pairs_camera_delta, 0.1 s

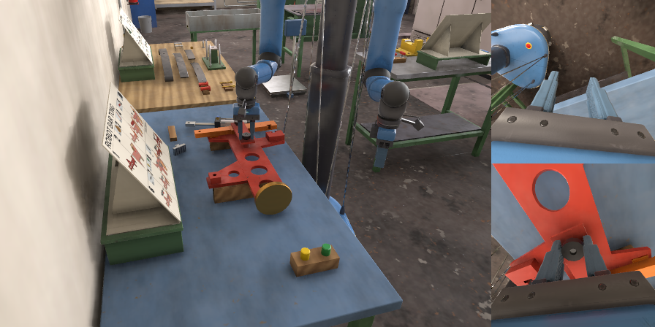R 3 -107 1374, 0 85 53, -100 1 -1, 33. L 434 -14 1179, 0 84 54, -34 50 -79, 46. Base. Camera 765, 0 -84 -54

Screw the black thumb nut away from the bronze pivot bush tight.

R: position x=-1 y=+0 z=+0 rotation rx=-0.1 ry=+4.9 rz=+3.2 grip=+15 | L: position x=+0 y=+0 z=+0 | base forward=+0 left=+0 turn_left=+0.0
